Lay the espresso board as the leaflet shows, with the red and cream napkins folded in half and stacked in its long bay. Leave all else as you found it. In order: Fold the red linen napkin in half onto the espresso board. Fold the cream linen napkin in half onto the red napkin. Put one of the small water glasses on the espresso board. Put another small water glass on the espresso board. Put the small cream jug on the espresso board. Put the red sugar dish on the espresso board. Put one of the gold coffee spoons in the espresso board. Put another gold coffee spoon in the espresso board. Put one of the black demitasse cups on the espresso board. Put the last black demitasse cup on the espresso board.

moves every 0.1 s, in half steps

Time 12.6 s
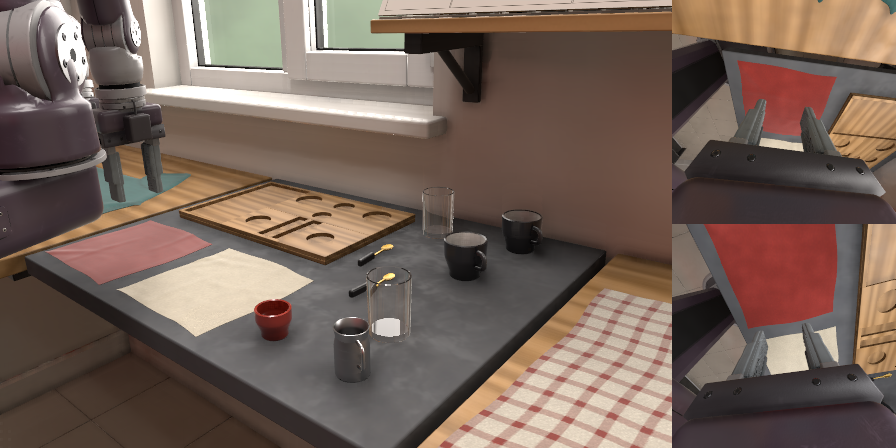C519 R422563461500600500570500572050e422440437 L395564487512599488570500572050e363448468

R499514498e501520489 L499514498
hold
hold
hold
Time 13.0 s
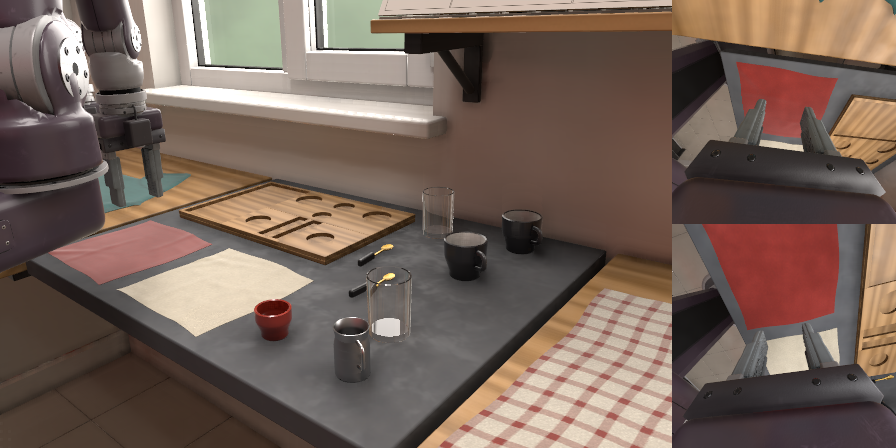C519 R422565461500600500570500572050e422443436 L395565487512599488570500572050e362450467

hold
R500508497 L499508498
R500520497 L497518500
R501534502500498500500 L500530500501498502500
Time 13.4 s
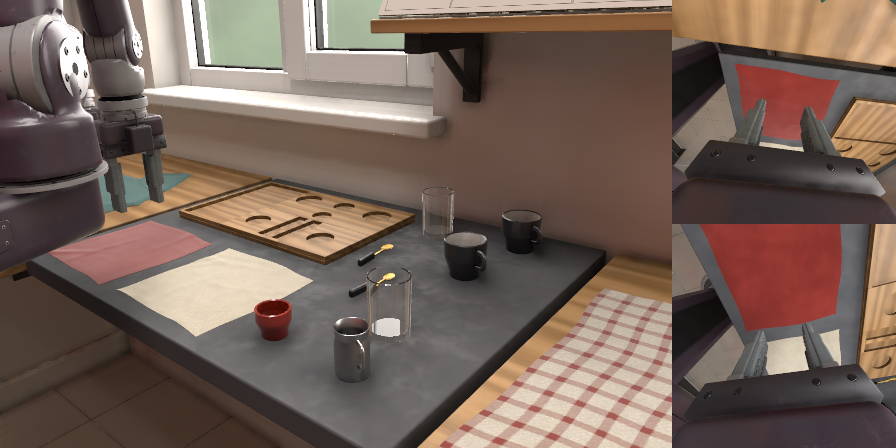C519 R422568461500600500570500572050e422444438 L394568487512599488570500572050e363451468

R500542503 L502540499
R500546503500496500500 L502546499501496502500
R500546503 L502546499
R500546503 L503544500503498500500
